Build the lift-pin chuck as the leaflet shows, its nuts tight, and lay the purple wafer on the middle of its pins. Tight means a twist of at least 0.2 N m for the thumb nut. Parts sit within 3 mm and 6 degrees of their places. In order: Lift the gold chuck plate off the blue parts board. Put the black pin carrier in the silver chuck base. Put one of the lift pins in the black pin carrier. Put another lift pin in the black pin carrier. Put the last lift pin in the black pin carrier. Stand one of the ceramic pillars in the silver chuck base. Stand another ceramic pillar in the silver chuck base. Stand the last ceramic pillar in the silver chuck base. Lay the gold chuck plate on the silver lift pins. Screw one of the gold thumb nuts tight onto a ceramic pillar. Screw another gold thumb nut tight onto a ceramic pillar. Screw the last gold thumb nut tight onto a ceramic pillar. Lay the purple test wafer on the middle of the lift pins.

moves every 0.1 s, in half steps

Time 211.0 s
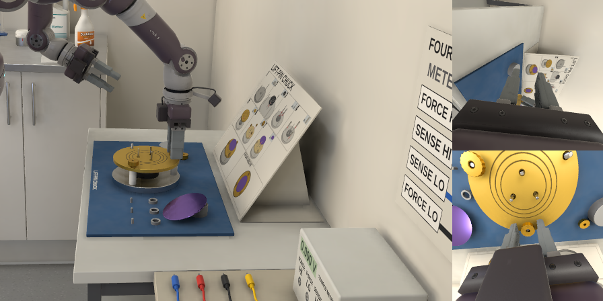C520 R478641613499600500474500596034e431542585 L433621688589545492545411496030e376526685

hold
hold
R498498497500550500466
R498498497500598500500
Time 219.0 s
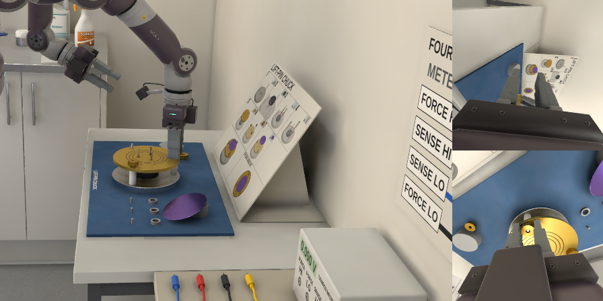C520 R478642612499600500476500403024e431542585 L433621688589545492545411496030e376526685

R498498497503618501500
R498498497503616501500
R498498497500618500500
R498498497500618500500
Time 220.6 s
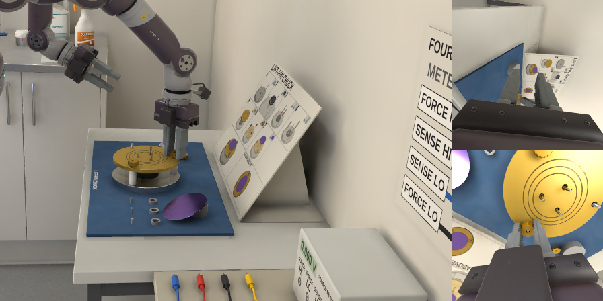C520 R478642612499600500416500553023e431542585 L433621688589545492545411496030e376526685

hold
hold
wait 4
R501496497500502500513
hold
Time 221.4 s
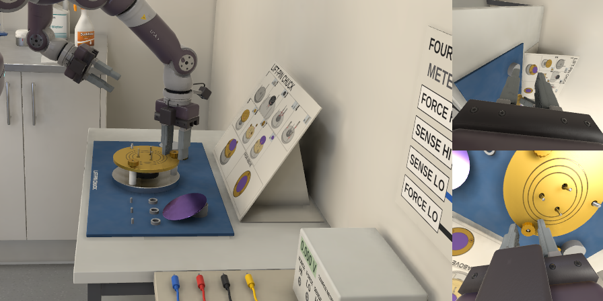C520 R478641612499600500416499554036e431542585 L433621688589545492545411496030e376526685

hold
hold
R496490498
R496472498
R499458498
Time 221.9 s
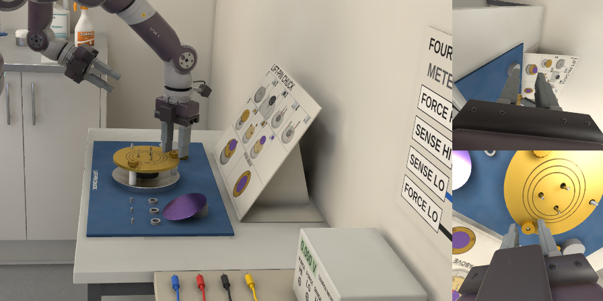C520 R478639612499600500416500555036e430540585 L433621688589545492545411496030e376526685

R499456498
R498468497
R498482497
hold
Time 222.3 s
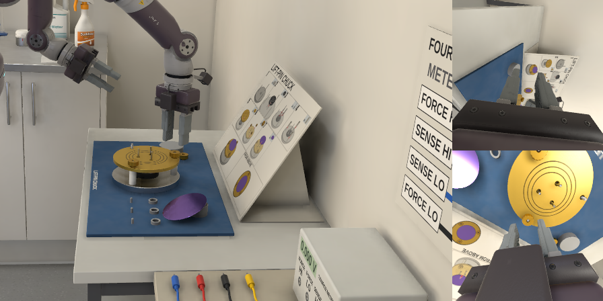C520 R478632612500600500416500555036e429536584 L433621688589545492545411496030e376526685

hold
hold
B500504500
B500516500
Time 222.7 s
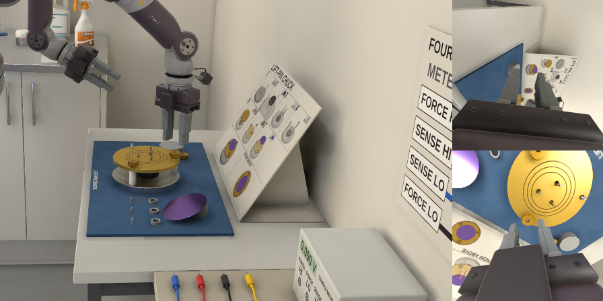C520 R478632613499600500416499555036e429536585 L433620688589545492545411496030e376526685

R498498501 B500531500
B500543500
B500550500
B500549500
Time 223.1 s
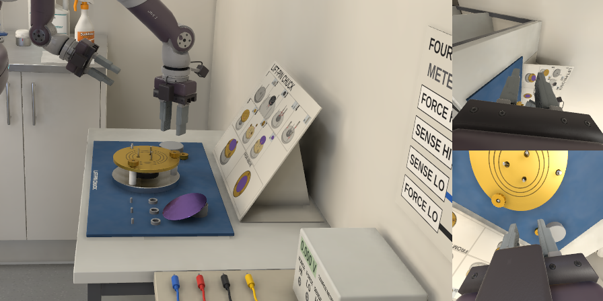C520 R475632632499600500416500554036e426536601 L430621708589545492545411496030e374526702

B499541500
B499527500
B500512500
hold
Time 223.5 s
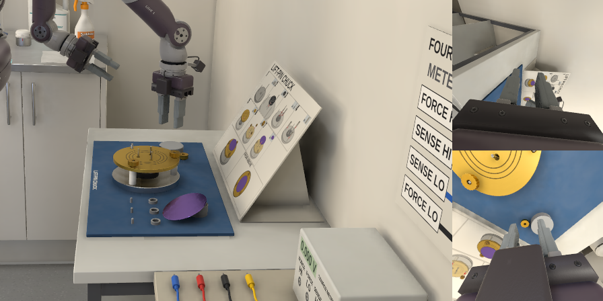C520 R473632642499600500416500555036e424536613 L428621717589545492545411496030e372526713

hold
hold
hold
hold
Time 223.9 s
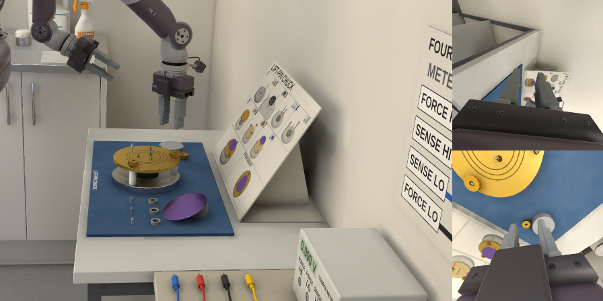C520 R473632641499600500416499555036e424536613 L428621717589545492545411496030e372526714

hold
hold
R499498496500498500504
R499500498500484500500
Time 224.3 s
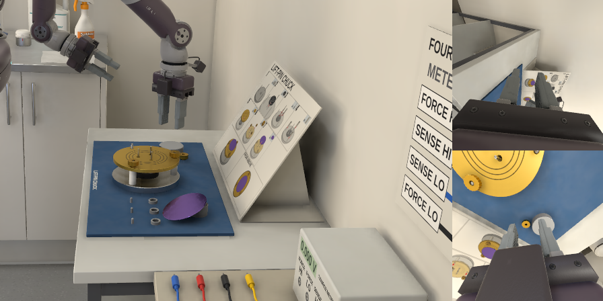C520 R474632641499600500415500553040e424536613 L428620716589545492545411496030e372526714

R500502500500466500500
R501506502500446500500
R504506502500430500500
R504508502502416499500
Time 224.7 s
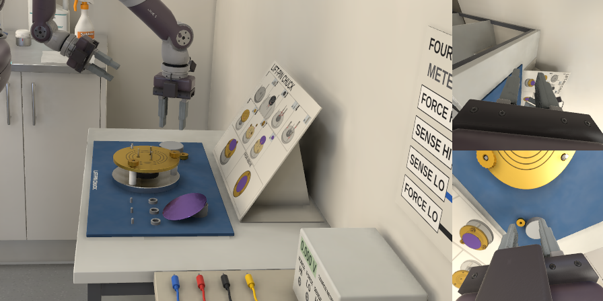C520 R474634642499600500401499512040e425538613 L428621717589545492545411496030e372526714

R504510502502408499500
R504510502500404500500
R505508504500402500500
R505510504500402500500
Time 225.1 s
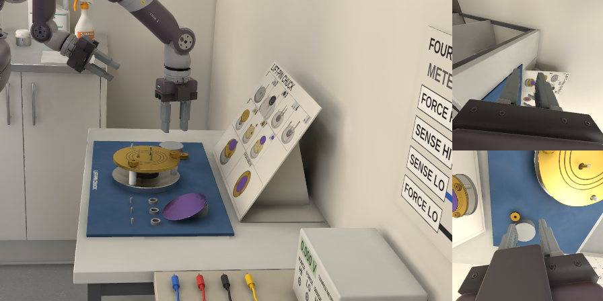C520 R476636643499600500417499444040e426541614 L428621717589545492545411496030e372526714

R504510502500402500500
R504510502500402500500
R505510504502404499500
R504510502502404499500
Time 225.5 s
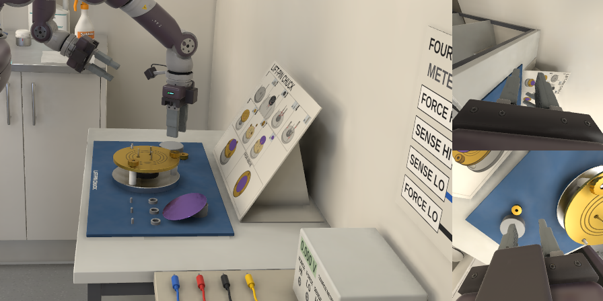C520 R477639644499600500466500406040e427544615 L428621717589545492545411496030e372526714

R506508501501402497500
R507508503499402498500
R505510504499402498500
R505510504500402500500
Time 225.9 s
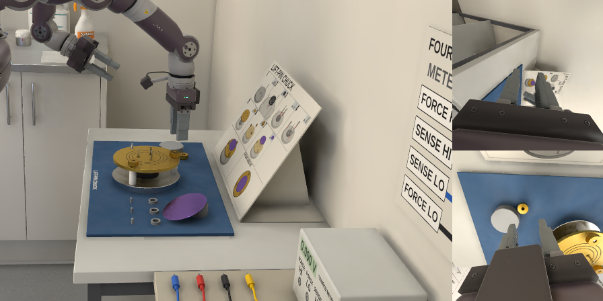C520 R479641645500600500545500411040e428547616 L428621717589545492545411496030e372526714

R504510502500404500500
R504510502500404500500
R504510502499402498500
R505510504501402497500
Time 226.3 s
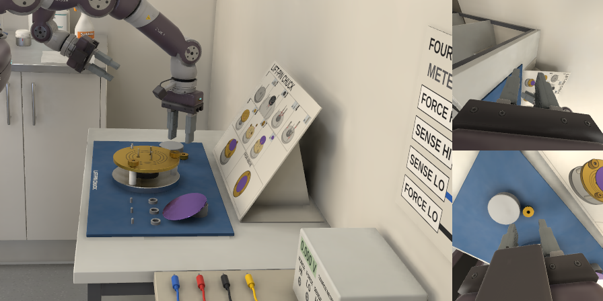C520 R480644646500600500593500463040e429551616 L428621717589545492545411496030e372526714

R504510502500402500500
R504510502500404500500
R504510502499406498500 L499498498
R505510504501412497500
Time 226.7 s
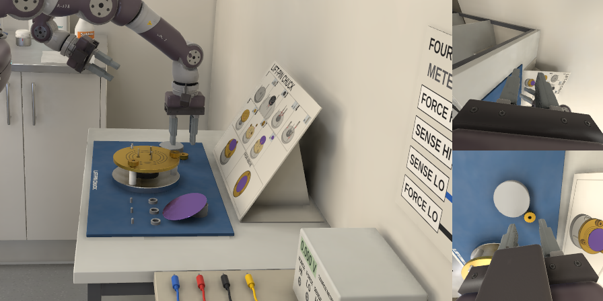C520 R481646648500600500595500532040e429555617 L428621717589545492545411496030e372526714

R504512502500424500500
R503512501500444500500
R502512499502464499500
R499508498502482499500
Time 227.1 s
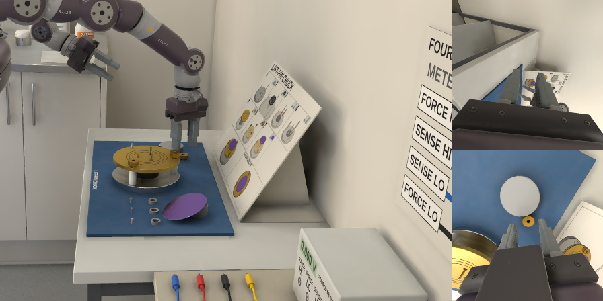C520 R482649648499600500577500564040e430559617 L428621717589545492545411496030e372526714

hold
hold
R497514499
R498528501499502498500
